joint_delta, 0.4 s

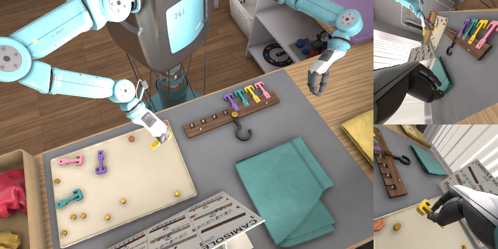R joints 28 100 -74 142 -2 -43 94, 302 -364 90, 3 -1 -100, 100 -1 3, 0, tips 18 38 124, 18 57 125, 6 45 62. L joints 65 15 -38 50 86 -74 -106, 634 97 147, 44 -25 -86, 34 94 -10, 10, tips 15 -34 124, 21 -59 125, 4 -59 125. Torso joints 319. Base. Camera 651 -587 880, -34 35 -87, 77 63 -5

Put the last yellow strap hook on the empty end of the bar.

R479446534503529558330500t502521491i502478490m500500500 L500500500500500500500501t500500500i500500500m500500500
